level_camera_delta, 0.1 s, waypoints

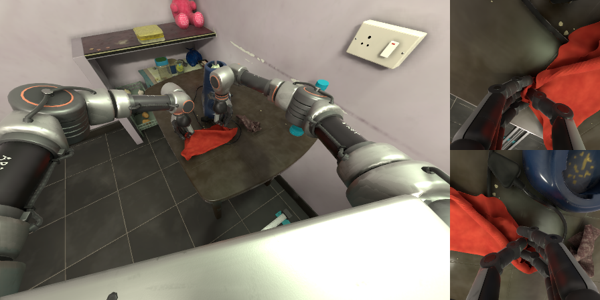R -15 539 576, 0 100 0, 67 0 74, 0, tips 0 -6 145, 23 -4 144, 0 10 150, -23 -4 144. L -201 578 527, 0 100 1, 90 0 -43, 0, tips 0 11 145, 23 4 145, 0 -7 148, -23 1 145. Base. Head -12 53. Camera 596, 0 80 60, 100 0 0

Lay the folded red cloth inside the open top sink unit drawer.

R500501501500500500501t500511494i500500500m500484493r500500500 L500505500500498500501t500487494i500502499m500511497r500503499 B500501500 E498500
